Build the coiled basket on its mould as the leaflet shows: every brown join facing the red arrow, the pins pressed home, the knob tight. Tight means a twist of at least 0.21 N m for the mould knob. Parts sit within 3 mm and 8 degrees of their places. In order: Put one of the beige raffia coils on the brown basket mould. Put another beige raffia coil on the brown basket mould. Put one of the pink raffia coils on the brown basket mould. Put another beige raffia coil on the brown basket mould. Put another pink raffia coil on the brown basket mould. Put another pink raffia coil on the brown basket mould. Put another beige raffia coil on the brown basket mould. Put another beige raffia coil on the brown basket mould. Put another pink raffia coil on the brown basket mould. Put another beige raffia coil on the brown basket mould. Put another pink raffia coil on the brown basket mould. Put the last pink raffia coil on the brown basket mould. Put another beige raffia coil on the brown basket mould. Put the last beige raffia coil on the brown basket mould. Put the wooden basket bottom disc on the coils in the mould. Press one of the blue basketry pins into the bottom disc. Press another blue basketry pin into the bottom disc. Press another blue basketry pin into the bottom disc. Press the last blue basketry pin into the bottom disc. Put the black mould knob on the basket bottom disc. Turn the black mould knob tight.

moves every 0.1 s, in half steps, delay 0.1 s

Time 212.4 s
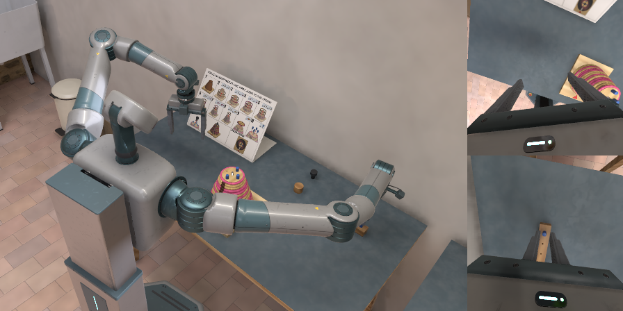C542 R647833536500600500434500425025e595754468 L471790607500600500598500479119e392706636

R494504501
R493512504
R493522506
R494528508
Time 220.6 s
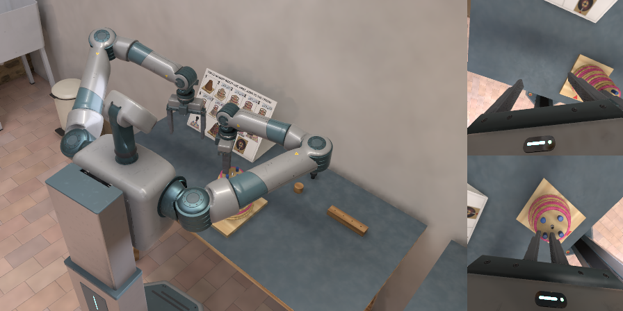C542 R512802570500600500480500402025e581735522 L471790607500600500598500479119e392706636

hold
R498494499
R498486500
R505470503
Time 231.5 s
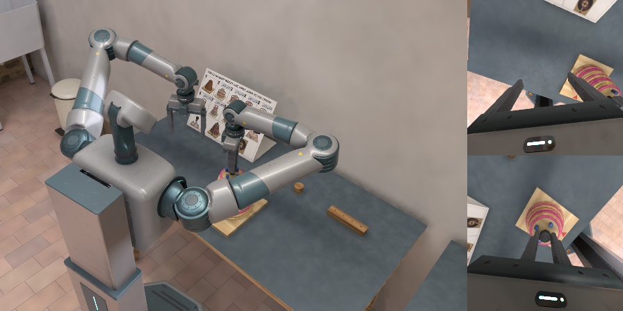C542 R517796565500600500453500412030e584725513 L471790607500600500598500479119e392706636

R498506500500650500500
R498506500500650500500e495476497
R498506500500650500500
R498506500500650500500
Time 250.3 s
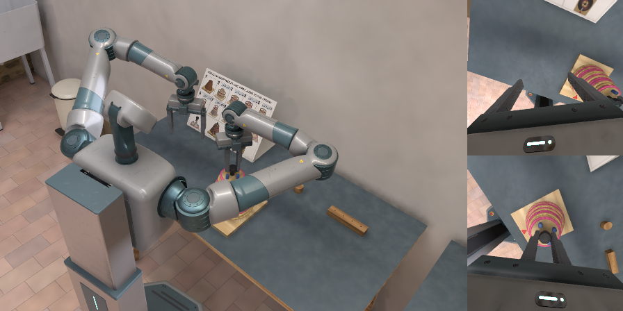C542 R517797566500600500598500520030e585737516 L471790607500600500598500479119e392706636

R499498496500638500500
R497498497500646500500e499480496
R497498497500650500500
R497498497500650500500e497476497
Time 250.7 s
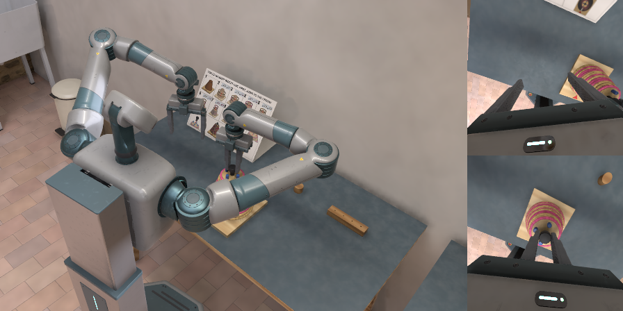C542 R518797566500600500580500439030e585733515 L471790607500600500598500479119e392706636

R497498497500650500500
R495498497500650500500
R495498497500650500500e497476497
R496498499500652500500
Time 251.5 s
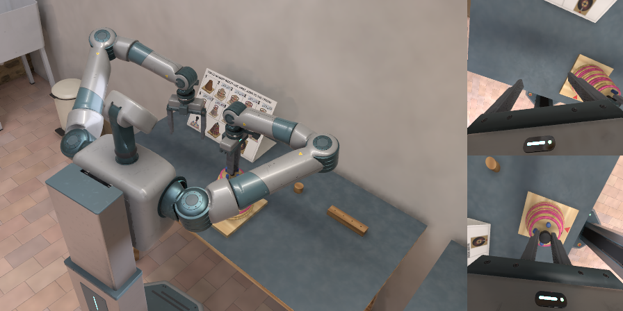C542 R518797565500600500439500421030e584726513 L471790607500600500598500479119e392706636

R496498501502650500500e493474498
R497498503502652500500
R499500502502652500500e493470496
R499500502502652500500
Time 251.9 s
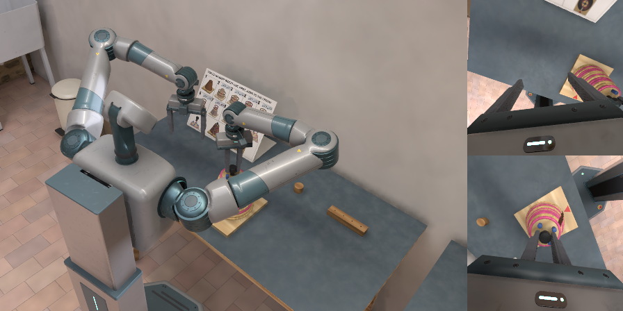C542 R517797565500600500400500492030e583722513 L471790607500600500598500479119e392706636

R500500502502652500500
R500500502502654500500e491470496
R500500502502656500500
R502500501502658500500
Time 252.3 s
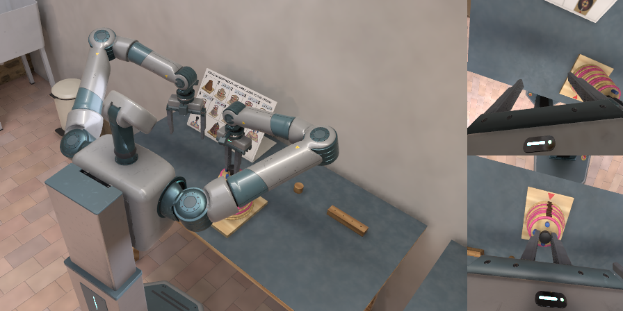C542 R517797565500600500436500577030e581716512 L471790607500600500598500479119e392706636

R502500501500634498500
R502498501500602498500e492478500
R502498500500566498500
R502500500500540498514
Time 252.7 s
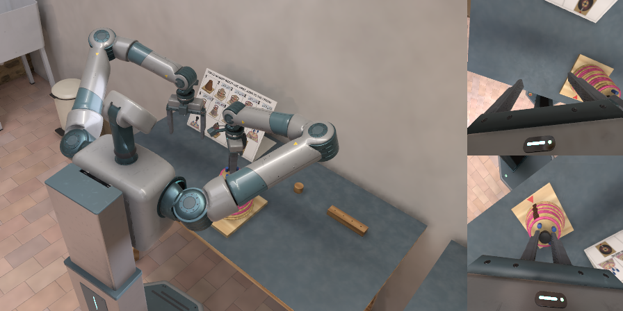C542 R517797565500600500491500600030e580713511 L470790607500600500598500479119e392706636

R502498500500520498509
hold
hold
hold
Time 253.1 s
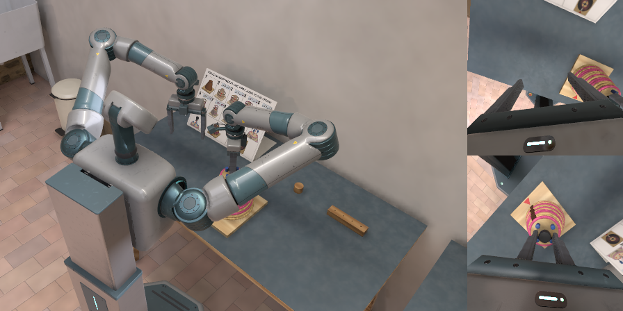C542 R517797566500600500504500600039e580712511 L471790607500600500598500479119e392706636

R497498497500468500500
R498498499500422500500
R498500499500382500500e511526503
R498500499500360500500
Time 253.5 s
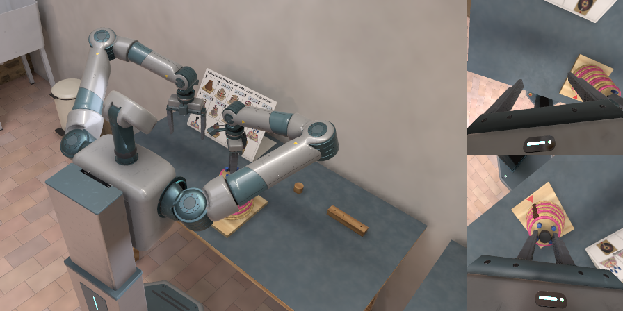C542 R517797566500600500471500596039e580714512 L471790607500600500598500479119e392706636

R498498499500354500500
R498498499500350500500e510530506
R498498500500350500500
R498498500500350500500
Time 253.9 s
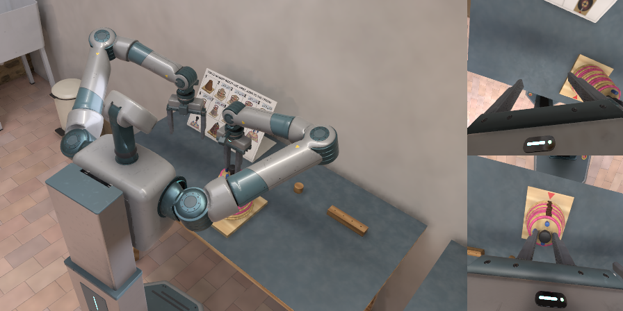C542 R517797566500600500410500544039e582718513 L471790607500600500598500479119e392706636

R500500498500350500500e507532504
R500498498500350500500
R500498498500350500500
R500498498500350500500e507528502
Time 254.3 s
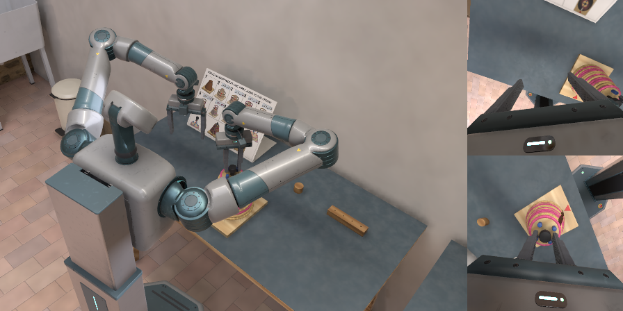C542 R517797566500600500407500463039e583723513 L471790607500600500598500479119e392706636

R500500498500350500500
R500500498500350500500
R500498498500350500500e503526505
R500498498500350500500
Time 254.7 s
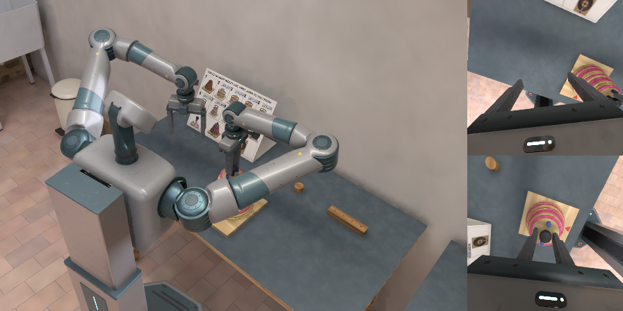C542 R517797566500600500465500406039e584727514 L471790607500600500598500479119e392706636

R498498499500350500500
R497500497500350500500e501524506
R498500499500350500500
R497500497500350498500
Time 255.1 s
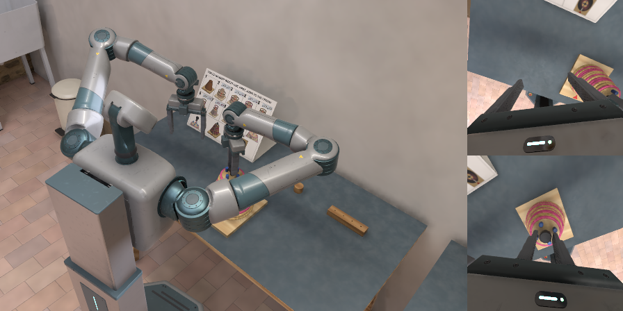C542 R517797566500600500537500407039e584730514 L471790607500600500598500479119e392706636

R498498499500350498500
R498498499500348500500e501524506
R498498499500348500500
R500500498500350500500
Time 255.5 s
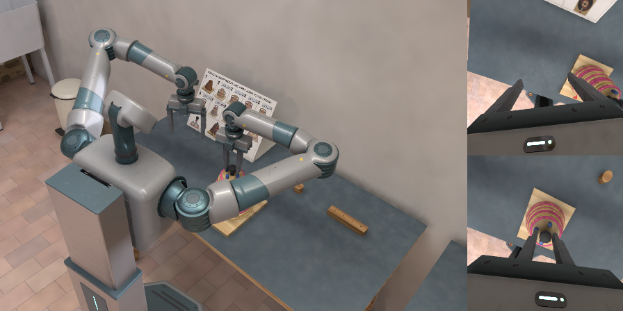C542 R517797566500600500597500476039e585735515 L471790607500600500598500479119e392706636

R500500498500384498500
R500500498500428498500
hold
hold
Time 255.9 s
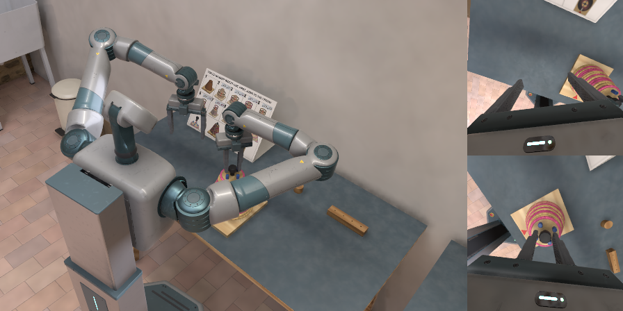C542 R517798566500600500597500526039e585738516 L471790607500600500598500479119e392706636

hold
hold
hold
R500498498500500500461
hold
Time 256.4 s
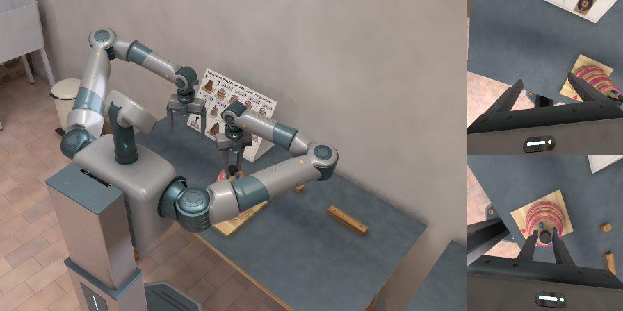C542 R517798566500600500596500528034e585738516 L471790607500600500598500479119e392706636

R500498498
hold
R500498498500516500500
R500498498500558500500e501488496
R500498498500602500500
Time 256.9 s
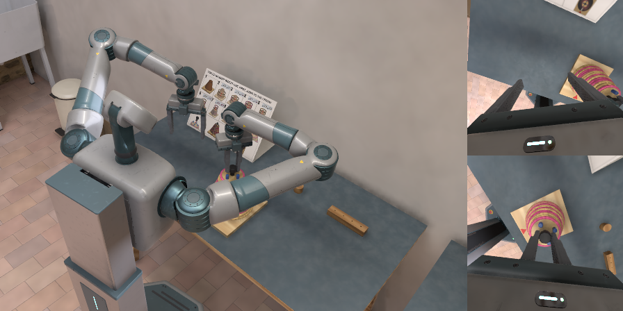C542 R517798566500600500597500523030e585738516 L471790607500600500598500479119e392706636

R500498498500632500500
R500498500500644500500e501478494
R500498500500650500500
R500498500500652500500
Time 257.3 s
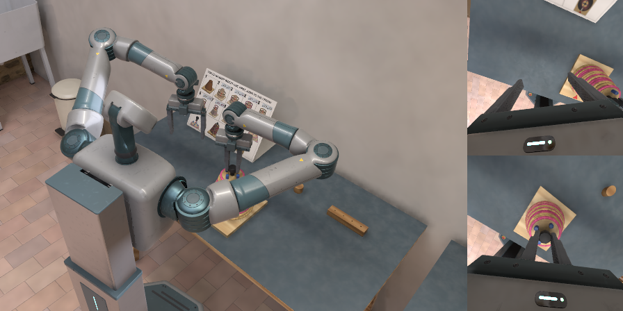C542 R517798566500600500593500464030e585735515 L471790607500600500598500479119e392706636

R500498500502652500500e499476494
R498498499502652500500
R498498500502652500500
R498498500502652500500e495474497
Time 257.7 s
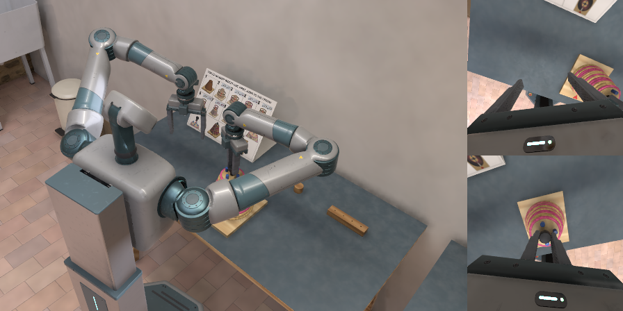C542 R517798566500600500525500403030e584730514 L471790607500600500598500479119e392706636

R498498500500652500500
R498498500500652500500
R496498501500652500500e495474497
R496498501500652500500
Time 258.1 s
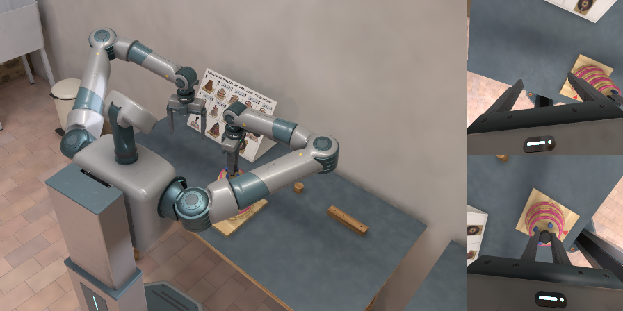C542 R517798565500600500453500412030e584727514 L471790607500600500598500479119e392706636

R496498501500652500500
R496498501500652500500e492474500
R496498501500652500500
R496498501500652500500
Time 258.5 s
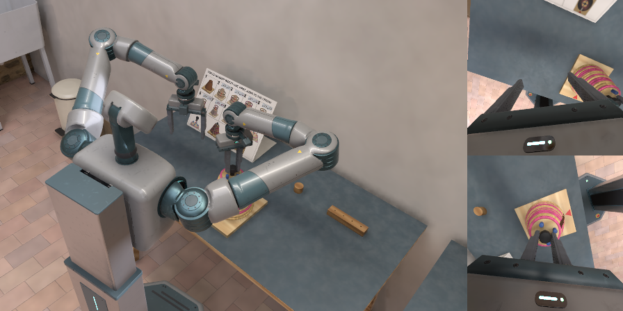C542 R517798565500600500401499487030e583722513 L471790607500600500598500479119e392706636

R496498501500652498500e492470500
R496498501500652498500
R496498501500652498500
R498498500500646498500e488468501
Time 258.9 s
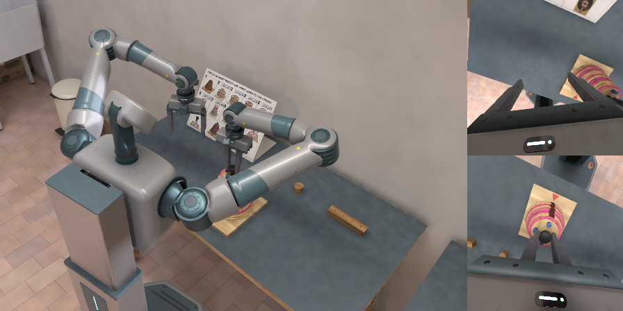C542 R517798565499600500418500557030e582718512 L471790607500600500598500479119e392706636

R498498500500628498500
R498498500500606498500
R498498500500580498500
R500498500500558498500
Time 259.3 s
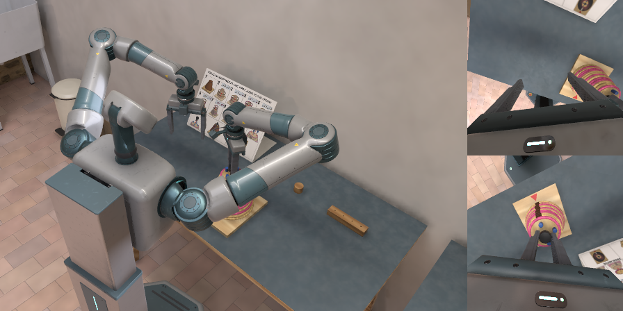C542 R517798566500600500484500599030e580713512 L471790607500600500598500479119e392706636

R500498500500536500500
hold
hold
hold
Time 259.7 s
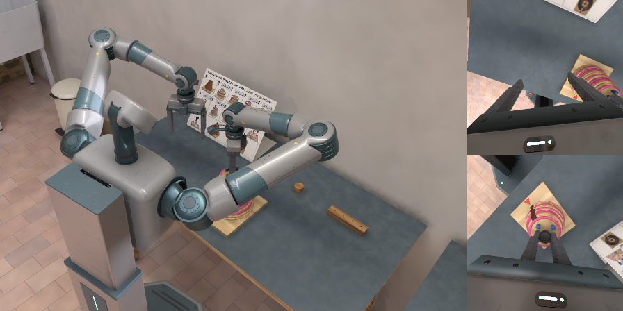C542 R517798566500600500503500600030e580713511 L471790607500600500598500479119e392706636

hold
R498498500500502498514
R498498500500500498510
R498498499
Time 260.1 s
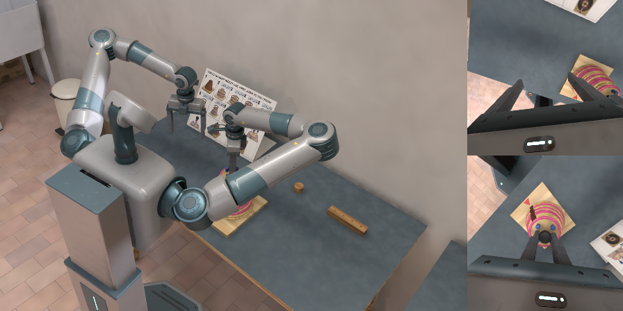C542 R517798566500600500504500600044e580712512 L471790607500600500598500479119e392706636

R498492499500500500500
R499484496
R506466490
R518448481
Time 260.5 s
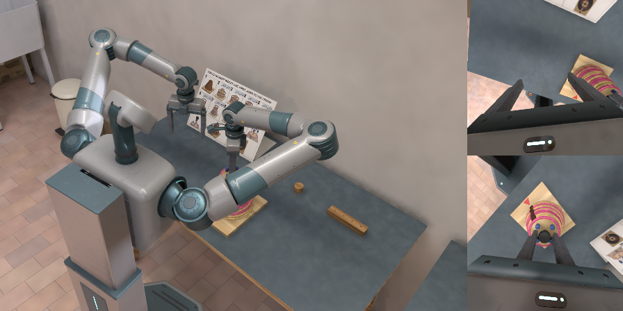C542 R517797566500600500504500600040e580712512 L471790607500600500598500479119e392706636

R542444459e518482428
R566452433500500500530e532496392
R597468407e545518353
R617482388e549544328
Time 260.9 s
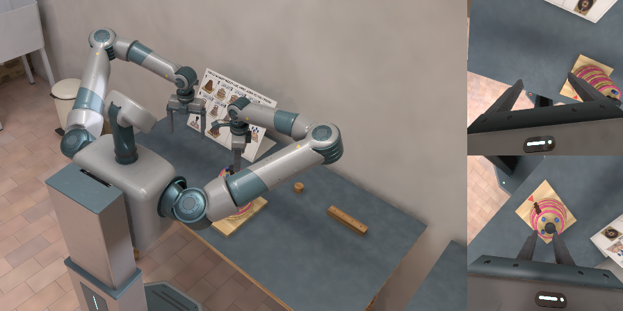C542 R522789561500600501504499600042e582709501 L471790607500600500598500479119e392706636

R626492381e542558317
R626502383e531568320
R609508398e516566346
R585514418
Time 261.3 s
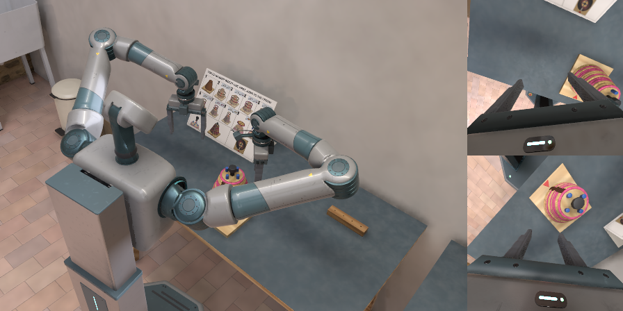C542 R545787541500600501504499600070e590720465 L471790607500600500598500479119e392706636

R556514443
R531512468
hold
hold
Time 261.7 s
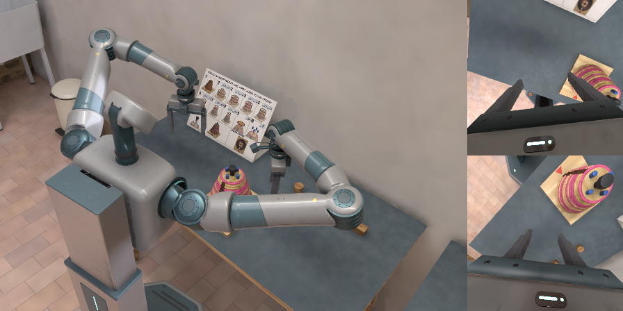C542 R554789532500600501504499600070e591725456 L471790607500600500598500479119e392706636

hold
hold
hold
hold
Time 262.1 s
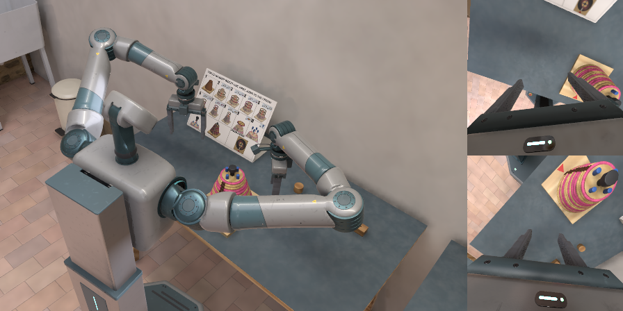C542 R554790532500600500504500600070e591726455 L471790607500600500598500479119e392706636

hold
hold
hold
hold
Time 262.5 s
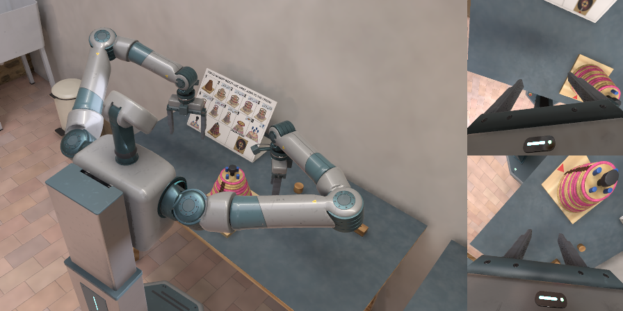C542 R554790532500600500504500600070e591726455 L471790607500600500598500479119e392706636

done
